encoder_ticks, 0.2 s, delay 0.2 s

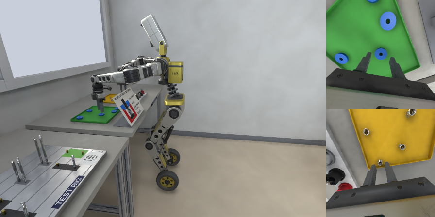R joints 92 29 -103 100 -90 78 -22, 433 -94 49, 0 0 -100, 100 3 0, 26. L joints 83 74 -92 99 -93 82 -110, 415 400 50, 0 0 -100, -70 71 0, 52. Torso joints 381. Base. Camera -151 1414 449, 12 -93 -34, -99 -13 0
3096,2381,872,3181,1023,2932,1798,26,2994,2893,999,3176,987,2977,795,52,381,0,0,2048

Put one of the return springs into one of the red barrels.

3086,2379,867,3179,1013,2922,1802,26,2993,2893,999,3176,987,2976,795,52,381,0,0,2048
